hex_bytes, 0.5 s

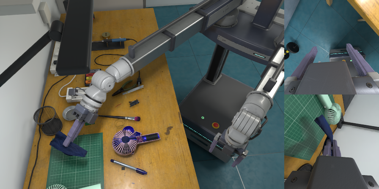R -253 682 335, -51 56 -65, -35 -83 -44, 3. L 295 786 328, 0 100 0, -78 0 63, 80. Camera 1559, 0 78 62, 100 1 0

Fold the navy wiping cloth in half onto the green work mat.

7EB81283B800800800FFF800800800800800800000
